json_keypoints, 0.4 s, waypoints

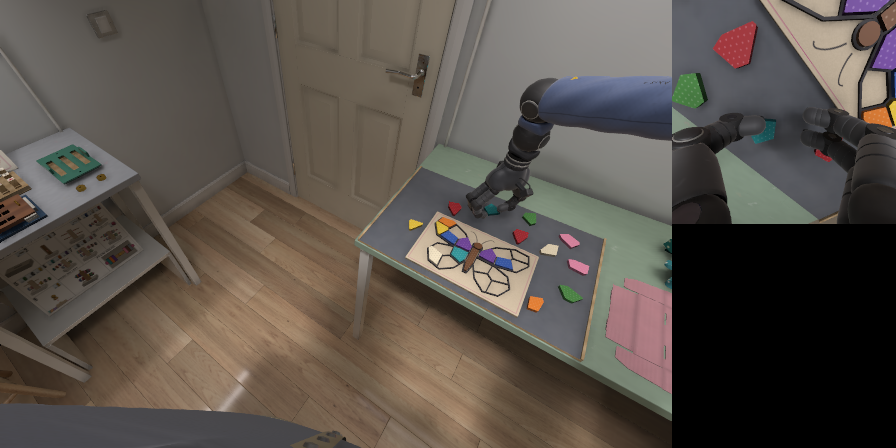R 916 -112 41, -1 0 -100, -58 82 1, 42, tips 0 -34 158, 15 31 160, -15 31 160. Camera 130 29 719, 60 29 -75, 43 -90 0
{"arm": {"points": [917.2, -112.9, 160.7, 934.2, -137.8, 40.4, 898.3, -86.8, 40.9], "thumb": [0.0, -33.5, 158.5], "index": [15.2, 31.3, 160.4], "middle": [-15.2, 31.4, 160.1]}}

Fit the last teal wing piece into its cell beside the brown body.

{"arm": {"points": [956.7, -122.3, 149.2, 973.1, -149.1, 29.2, 941.1, -94.6, 29.3], "thumb": [0.0, -34.1, 158.5], "index": [15.2, 31.4, 160.4], "middle": [-15.2, 31.5, 160.1]}}
